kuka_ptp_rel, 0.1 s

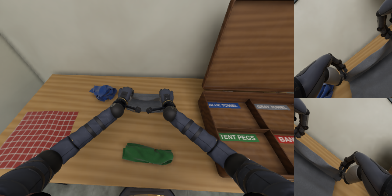R joints 24 21 -49 93 -28 -51 65, 627 -95 84, 55 -1 -84, 84 2 54, 0, tips 16 41 122, 23 55 124, 6 53 124, -10 43 56, -22 42 51. L joints 27 25 -49 91 -20 -40 61, 642 104 84, 54 -7 -84, -82 15 -55, 0, tips 15 -42 123, 23 -54 125, 6 -53 124, -10 -43 56, -22 -42 51. Torso joints 764. Base. Head 0 50. Camera 127 0 671, 64 0 -77, 0 -100 0

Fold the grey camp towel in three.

R: PTP_REL {A1 -1.00, A2 0.13, A3 0.06, A4 0.21, A5 -1.54, A6 0.47, A7 1.02}
L: PTP_REL {A1 -1.41, A2 0.00, A3 0.62, A4 0.48, A5 -1.70, A6 0.71, A7 1.02}
L: GRIP(0.4)
